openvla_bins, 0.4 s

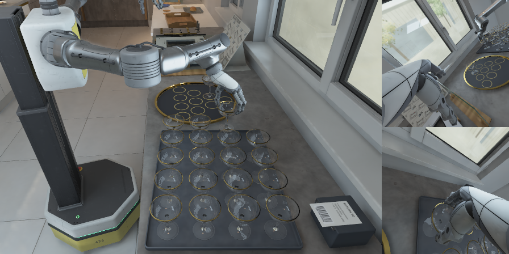R 151 -85 1055, 0 81 58, 85 31 -43, 77, tips 11 5 134, 25 97 135, 6 100 135, -11 98 131. L -227 -665 1483, 28 85 45, -87 3 48, 104, tips 9 10 133, 25 -112 135, 6 -113 135, -11 -113 131. Base. Camera 704, 0 -81 -58

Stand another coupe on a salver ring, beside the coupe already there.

145 87 175 128 93 103 153 128 128 128 128 128 128 128 128 128 128 128 128 128 128 128 128 128 128 255 128 128 128 128 128 128 128 128 128 128 128 128 128 128 128
